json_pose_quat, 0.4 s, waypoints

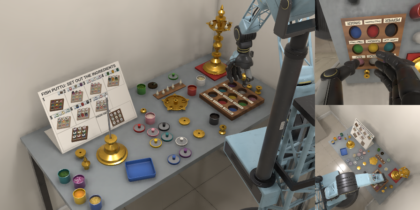R 608 -79 142, 1 -7 -100, 98 21 -1, 42, tips 0 -34 176, 30 31 178, 0 32 178, -30 32 178. Base. Camera -792 842 1284, 74 -25 -63, -32 -95 0
{"arm": {"position": [0.608, -0.079, 0.142], "rotation": [0.025, 0.627, 0.779, -0.025], "gripper": 0.042, "thumb": [0.000, -0.034, 0.176], "index": [0.030, 0.031, 0.178], "middle": [0.000, 0.032, 0.178], "ring": [-0.030, 0.032, 0.178]}, "base": [0.000, 0.000, 0.000]}

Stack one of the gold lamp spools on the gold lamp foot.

{"arm": {"position": [0.645, -0.230, 0.073], "rotation": [-0.006, 0.663, 0.749, 0.002], "index": [0.030, 0.032, 0.178]}}
